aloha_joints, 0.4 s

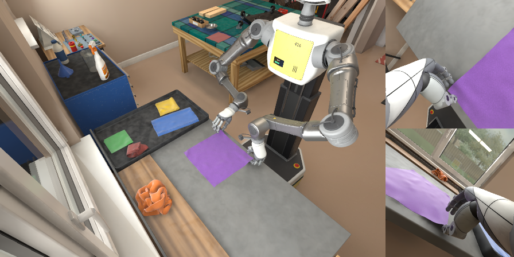R joints 20 41 -81 114 -39 -77 99, 483 -119 33, 44 1 -90, 90 0 44, 38, tips 14 23 134, 25 78 136, 6 76 136, -12 78 131. L joints 67 48 -102 119 60 -73 172, 491 149 34, -11 -45 -89, -15 -87 46, 31, tips 15 -27 134, 25 -73 135, 7 -74 135, -11 -70 131. Torso joints 797. Base. Camera 1142 609 1061, -37 -59 -72, -81 59 -7
[1.164, 0.841, -1.775, 2.081, 1.050, -1.268, 3.009, 0.30, 0.015, -0.027, 0.134, 0.025, -0.073, 0.135, 0.007, -0.074, 0.135, -0.011, -0.070, 0.131, 0.356, 0.708, -1.416, 1.982, -0.687, -1.338, 1.732, 0.36, 0.014, 0.023, 0.134, 0.025, 0.078, 0.136, 0.006, 0.076, 0.136, -0.012, 0.078, 0.131, 0.797, 0.000, 0.000, 0.000]

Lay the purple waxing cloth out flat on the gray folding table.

[1.039, 0.765, -1.625, 2.068, 0.988, -1.588, 3.016, 0.30, 0.014, -0.028, 0.134, 0.024, -0.074, 0.135, 0.007, -0.074, 0.135, -0.011, -0.075, 0.131, 0.364, 0.722, -1.408, 2.038, -0.619, -1.362, 1.689, 0.38, 0.013, 0.022, 0.134, 0.025, 0.079, 0.135, 0.007, 0.078, 0.135, -0.012, 0.079, 0.131, 0.795, 0.000, 0.000, 0.000]
